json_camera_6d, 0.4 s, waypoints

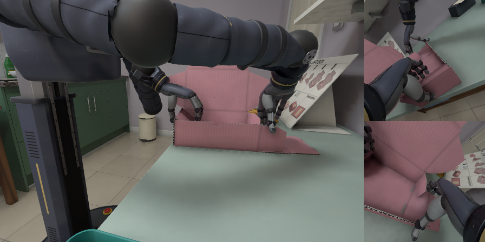R 241 11 528, -1 96 27, 22 -26 94, 96, tips 14 -31 110, 21 95 126, 4 100 126, -13 96 122, -28 96 107. L 23 1 573, 26 94 20, -94 20 28, 50, tips 18 -2 124, 28 -69 124, 7 -65 126, -14 -70 123, -28 -83 109. Base. Camera 1011, 1 -96 -27
{"right": {"position": [0.241, 0.011, 0.528], "rotation": [-0.976, -0.070, 0.206, 0.217, -0.257, 0.942], "gripper": 0.096, "thumb": [0.014, -0.031, 0.110], "index": [0.021, 0.095, 0.126], "middle": [0.004, 0.100, 0.126], "ring": [-0.013, 0.096, 0.122], "little": [-0.028, 0.096, 0.107]}, "left": {"position": [0.023, 0.001, 0.573], "rotation": [-0.220, 0.263, -0.939, -0.941, 0.196, 0.275], "gripper": 0.050, "thumb": [0.018, -0.002, 0.124], "index": [0.028, -0.069, 0.124], "middle": [0.007, -0.065, 0.126], "ring": [-0.014, -0.070, 0.123], "little": [-0.028, -0.083, 0.109]}, "base": [0.000, 0.000, 0.000]}

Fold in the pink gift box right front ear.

{"right": {"position": [0.241, 0.012, 0.528], "rotation": [-0.976, -0.070, 0.207, 0.218, -0.261, 0.940], "gripper": 0.096, "thumb": [0.015, -0.030, 0.111], "index": [0.021, 0.095, 0.126], "middle": [0.004, 0.100, 0.126], "ring": [-0.013, 0.096, 0.122], "little": [-0.028, 0.096, 0.107]}, "left": {"position": [0.022, -0.004, 0.571], "rotation": [-0.221, 0.264, -0.939, -0.906, 0.301, 0.298], "gripper": 0.051, "thumb": [0.019, 0.000, 0.124], "index": [0.028, -0.069, 0.124], "middle": [0.005, -0.068, 0.127], "ring": [-0.014, -0.070, 0.123], "little": [-0.028, -0.082, 0.109]}, "base": [0.000, 0.000, 0.000]}
